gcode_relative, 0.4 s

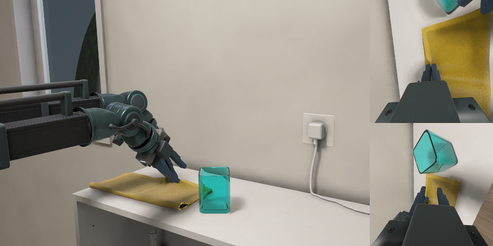R 692 400 1040, 52 52 -68, -48 -48 -73, 30. L 685 528 987, 42 9 -90, -63 -69 -36, 3. Camera 606 -622 1362, 10 98 -19, 99 -11 -3

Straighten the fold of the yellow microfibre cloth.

T2 G91 G1 X-0.5 Y0.3 Z-1.2 A-0.5 B0.2 C-0.2 S0.0
